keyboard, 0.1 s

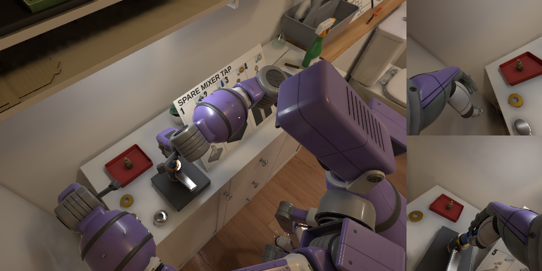R -110 660 388, 0 100 2, -59 -2 81, 11, tips 15 32 125, 23 57 126, 6 60 126, -10 43 56. L -330 682 240, 0 100 0, 80 0 -60, 38, tips 15 -20 124, 23 -73 125, 6 -73 125, -10 -41 66. Camera 825, -1 82 57, 100 2 0

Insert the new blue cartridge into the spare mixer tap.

R> f1 i1 q2 x11 ring 0 -1 1
